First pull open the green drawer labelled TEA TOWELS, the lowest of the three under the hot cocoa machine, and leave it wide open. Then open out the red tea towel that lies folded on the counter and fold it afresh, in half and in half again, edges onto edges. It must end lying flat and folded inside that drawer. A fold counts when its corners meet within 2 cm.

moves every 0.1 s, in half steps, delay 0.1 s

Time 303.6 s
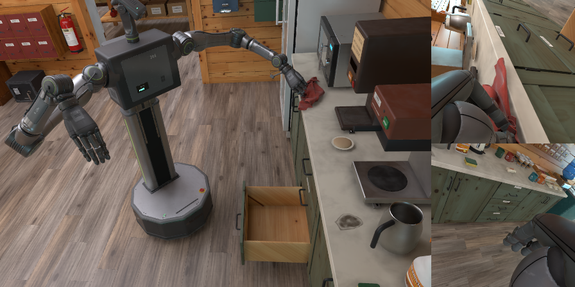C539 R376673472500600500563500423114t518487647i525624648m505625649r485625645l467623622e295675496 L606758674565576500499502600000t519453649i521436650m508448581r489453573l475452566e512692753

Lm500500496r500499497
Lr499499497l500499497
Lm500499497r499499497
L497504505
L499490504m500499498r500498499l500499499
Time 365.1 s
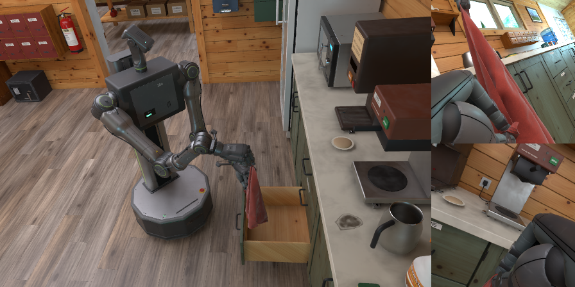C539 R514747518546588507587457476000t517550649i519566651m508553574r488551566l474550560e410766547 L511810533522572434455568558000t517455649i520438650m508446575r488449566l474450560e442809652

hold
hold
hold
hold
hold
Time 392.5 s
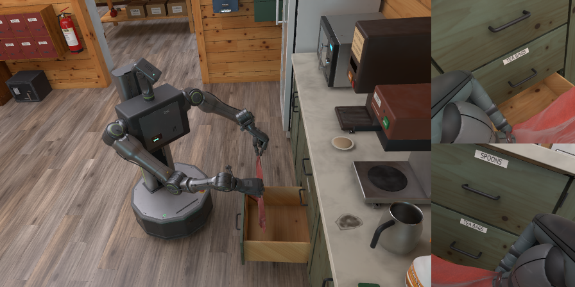C539 R525819539531590529595470489000t516550649i519566651m508553574r488551566l474550560e414811558 L533818613488596474403495524000t518454649i520437650m508446575r488449566l474450560e518817702

R496558501e502556498 L498558500e498562498
R498556500e502554498 L498556500e500560498
R498556500e502556498 L498556500e498562498
R498554500e502554498 L498556500e500560498
R498556500e502556498 L498556500e500560498
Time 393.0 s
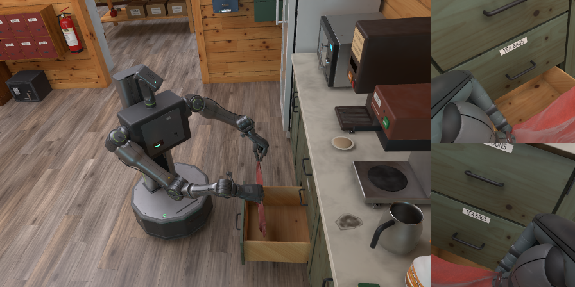C539 R525830539531591529595470489000t516550649i519566651m508553574r488551566l474550560e414822558 L533830613488596474403495524000t518454649i520437650m508446575r488449566l474450560e518828702

R498556500e502556498 L498556500e500560498
R498556500e502556498 L498556500e500560498
R498556500e502556498 L498556500e500560498
R498556500e502556498 L498554500e500560498
R498552500e501554496 L498552500e502556498
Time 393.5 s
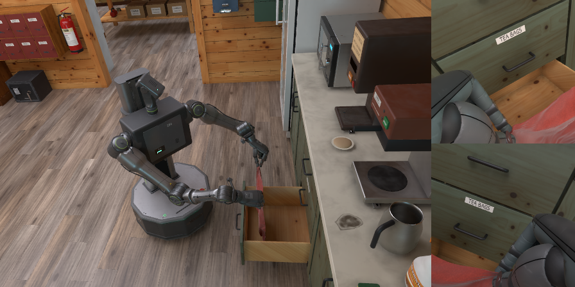C539 R525842539531590529595470489000t516550649i519566651m508553574r488551566l474550560e414836558 L533842613488596474403495524000t518454649i520437650m508446575r488449566l474450560e518841702

R498544500e503552495 L498544500e507550497
R498534500e503542495 L498534500e507540497
R498524500e503530495 L498524500e506530497
hold
hold
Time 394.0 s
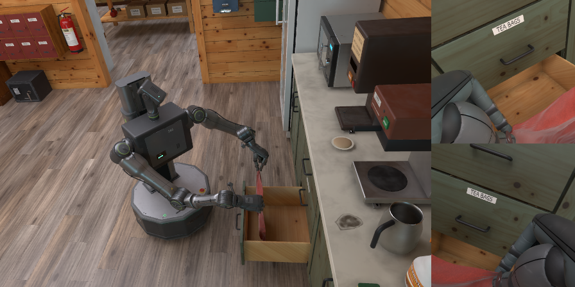C539 R525849539531591529595470489000t516550649i519566651m508553574r488551566l474550560e415844557 L533849613488596473403495524000t518454649i520437650m508446575r488449566l474450560e519849701

L498500500
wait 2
R492498502 L496498501
R486498501 L494498501500502502500
R476498501502500502500 L488498502500504502500
R468500502 L484498503500506502500
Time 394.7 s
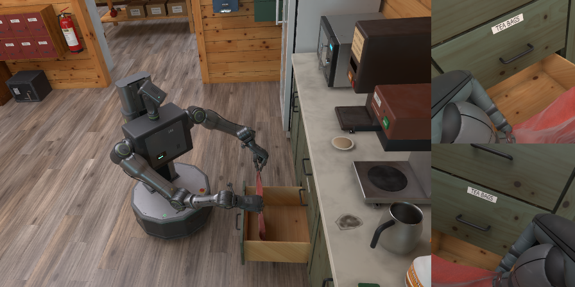C539 R524849539531590529595471489000t516550649i519566651m508553574r488551566l474550560e414845557 L532849613488596474403494524000t518454649i520437650m508446575r488449566l474450560e519849701

R460500502504502501500 L480498502500506502500
R456500502504502501500 L478498502502508502500
R454498503505502503500 L476498503503508504500
R452498503505502503500 L476498503503508504500
R452498503 L476498503501508504500
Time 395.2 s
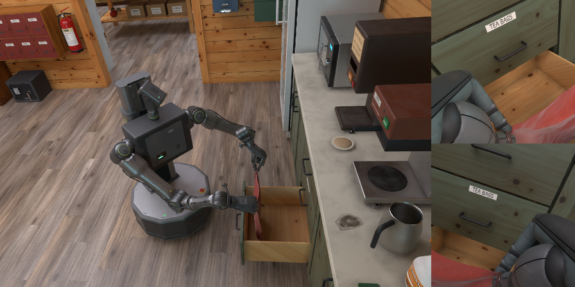C539 R516850539531590531595472487000t517550649i519566651m508553574r488551566l474550560e410850559 L528850614485596475405492529000t518454649i520437650m508446575r488449566l474450560e519849702

R452498503505502503500 L478498502501508504500
R454498505 L478498502501508504500
R456498504505502503500 L480498504501508504500
R464500503 L482498503
R472498501 L486498503500504502500
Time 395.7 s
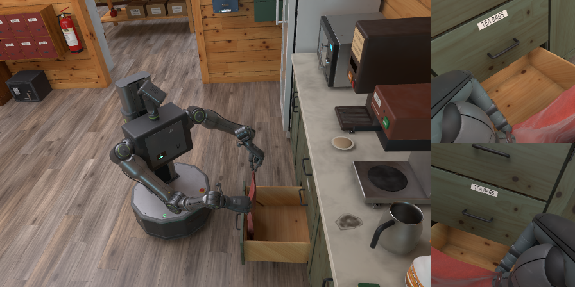C539 R507850540530590532595474485000t517550649i519566651m508553574r488551566l474550560e406855560 L524850614481595477406490534000t518454649i520437650m508446575r488449566l474450560e519848703

hold
hold
hold
hold
hold
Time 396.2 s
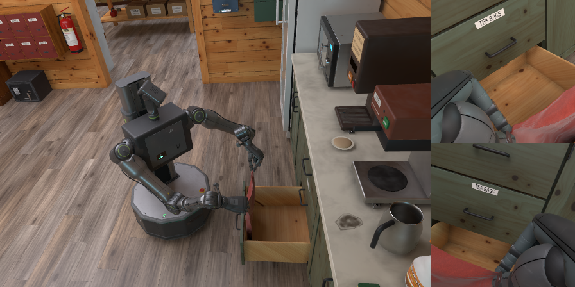C539 R505850540529590533595474485000t517550649i519566651m508553574r488551566l474550560e405856560 L524850614481595477407489534000t518454649i520437650m508446575r488449566l474450560e519848703

hold
hold
hold
hold
hold
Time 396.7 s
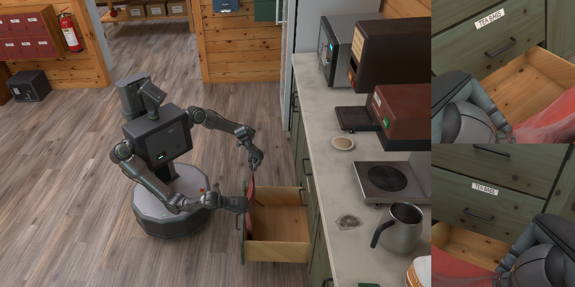C539 R505850540529590533595474485000t517550649i519566651m508553574r488551566l474550560e405856560 L524850614480595477407489534000t518454649i520437650m508446575r488449566l474450560e519848703

hold
hold
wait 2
R502502500 L500502500500500498500
R508506498 L502506500499500496500
R518514497502500498500 L504512499501498494500
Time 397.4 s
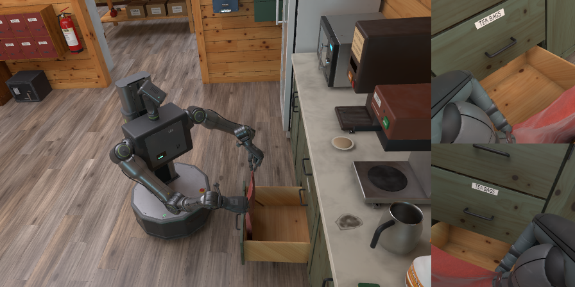C539 R506850540529590533595474485000t517550649i519566651m508553574r488551566l474550560e406856560 L524850614481595477407490535000t518454649i520437650m508446575r488449566l474450560e519848703

R528518497501498496500 L508518498500496490500
R538522495501500494500 L514520499499494486500
R544522494502500491500 L518522499499492482500
R546520493502502489500 L522520498500492480500
R548520493504504489500 L524518497500490480500
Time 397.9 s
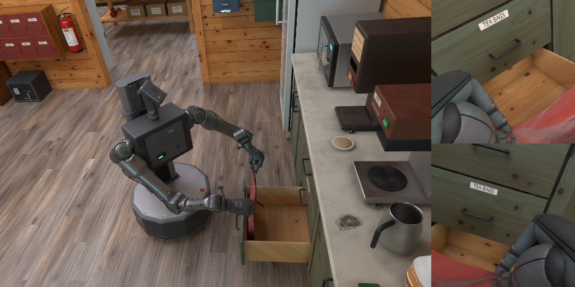C539 R513854539532588534595471485000t517550649i519566651m508553574r488551566l474550560e407854559 L527854614490597476405498531000t518454649i520437650m508446575r488449566l474450560e513856701

R548520493504504489500 L524520497502490479500
R548522493504504489500 L526522497504490479500
R546526493504504489500 L526526497504492479500
R544528494504506489500 L528528497506492478500
R542532496506506489500 L528532497506492477500
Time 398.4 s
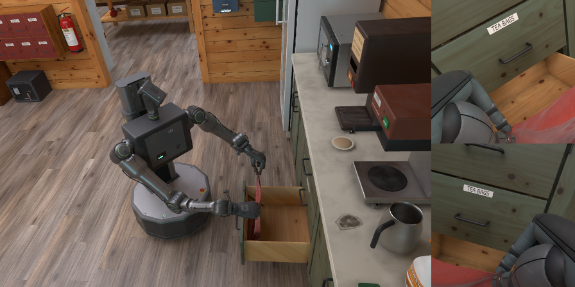C539 R523859538539585536592466482000t517550649i519565651m508553574r488551566l474550560e409852559 L533859613504597478404510526000t518454649i520437650m508446575r488449566l474450560e503866696

R540534496506506489500 L528532497506492477500
R538536497506506489500 L528534497503494475500
R536538495504506489500 L528536497503496475500
R536538495504506489500 L526540497503496475500
R534540496504506489500 L528540495503498473500
